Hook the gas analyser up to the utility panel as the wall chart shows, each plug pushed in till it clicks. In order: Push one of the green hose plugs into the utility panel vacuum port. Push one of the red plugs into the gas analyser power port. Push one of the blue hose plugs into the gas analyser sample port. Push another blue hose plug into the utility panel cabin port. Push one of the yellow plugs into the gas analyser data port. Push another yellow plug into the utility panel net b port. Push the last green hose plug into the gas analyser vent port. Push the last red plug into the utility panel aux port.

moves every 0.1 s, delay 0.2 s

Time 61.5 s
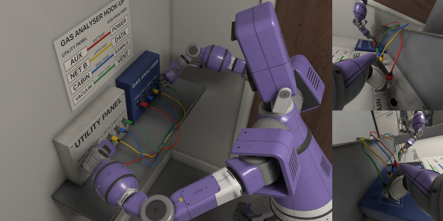C543 R493749566440575528460501408002t518536624i516561625m507545563r490544556e595718549 L431749454446576536444499417005t517466623i516435625m506455563r490456555e491704366

hold
L490501503
R495502503 L494501502
R498502500 L498501501
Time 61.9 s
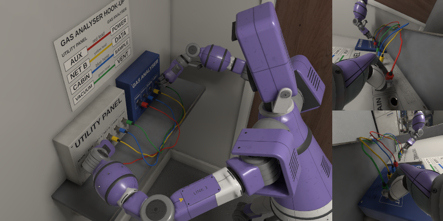C543 R493748566440575528460502408002t520537623i516561625m507545563r490544556e594718549 L431749454446576536444499417005t519465623i516435625m506454562r490456555e491704366

R498502500 L499501501
L498501501
hold
hold
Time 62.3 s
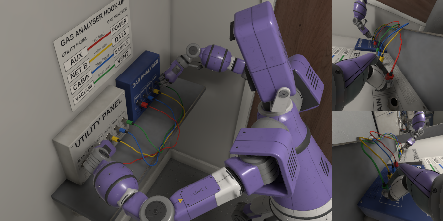C543 R493748566440575528459502409002t519536624i516561625m507545563r490544556e596718549 L431749454445576535445499417005t518465623i516435625m506454562r490456555e491704365

R498501501t500517493i503482493 L498501501t501483494i503519494
R499500500t501500500i500499500 L499500501t501500500i500501500
Rt500499500i500501500 Lt500501500i500499500
R500499500t500499500i500502500 L500499500t500501500i500499500
R504494498t500499500i500502500 L504494497t499501500i500499500
R510486495500502500500t500498500i500502500 L509487494500499500500t500502500i500498500
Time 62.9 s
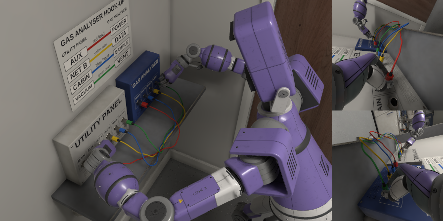C543 R493748566440575529459502409005t520534624i515562625m507545563r490544556e596718549 L431749454444575535445499416008t518467624i515433626m506454562r490456555e492704365

R517480491500509500500t498494500i500504500m500498503r500498504 L517481490499491500500t499508500i500495500m500501504r500502504
R523479488500517500500t497494500i500503500m500500504r500497506 L523479487499483500500t498507500i500496499m500501506r500501505
R523483487500523500500t497496500i500501500m499499507r500497507 L524481488500477500500i500500499m500500506r500501505
R520487488500525500500t498498500m499500506r500499505 L522487490501475500500m500500506r500501505
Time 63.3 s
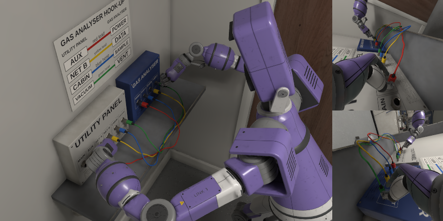C543 R496744564441575532455502411009t519531624i515565625m507545564r490543557e602717551 L434744452443576532449498414013t517471624i515431626m506455563r490457556e493701360

R518490488499527500500t498499500m500500503r500500504 L520490491501473499500m500501505r500501505
R518490488499529500500m500500502 L519489491500471500500m500501504r500501504
R520489488499530500500m500500502r500500502 L519488489500469500500m500501503
R522489489500531501500 L520487488501468500500m500500502r500501501
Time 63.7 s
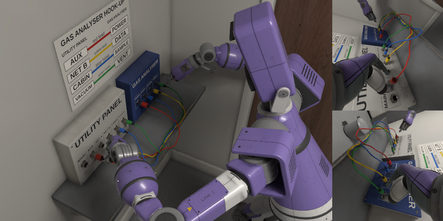C543 R506738560456575550427502432013t516527624i515567625m506544571r490540564e615711553 L444738446435575511481498402017t516475624i516430625m506456571r490459563e498696350

R521489491500525501500m500500502 L518488488501474500500
R517491492500517501500m500500502 L516490490500483500500
R511494495500509500500 L510495493499491500500
hold
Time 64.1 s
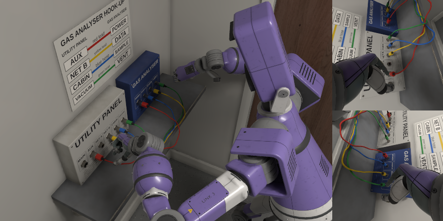C543 R515733556478574563406501465014t515527624i516567625m506544573r490540566e618712552 L452733441436575486521499402017t516475624i516430625m506457574r490460566e498697350

L501500499
R500500501 L500500500500500500500
hold
hold
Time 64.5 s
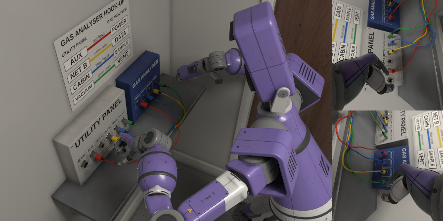C543 R518732554482574565404501473014t515527624i516567625m506544574r490540566e618712552 L454732439437575480529499404017t516475624i516430625m506457574r490460566e497697351

hold
hold
hold
hold
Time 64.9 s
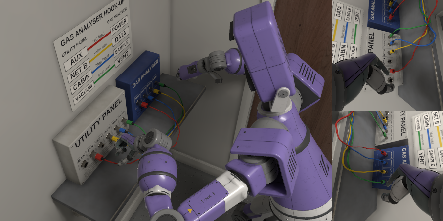C543 R518732555483574564404501473014t515527624i516567625m506544574r490540566e618712552 L454732439437575480529499404017t516475624i516430625m506457574r490460566e497697351

hold
hold
hold
hold
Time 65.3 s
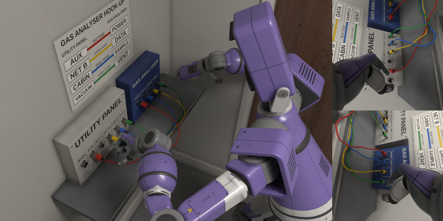C543 R518732555483574564404501473014t515527624i516567625m506544574r490540566e618712552 L454732439437575480529499404017t516475624i516430625m506457574r490460566e497697351

done
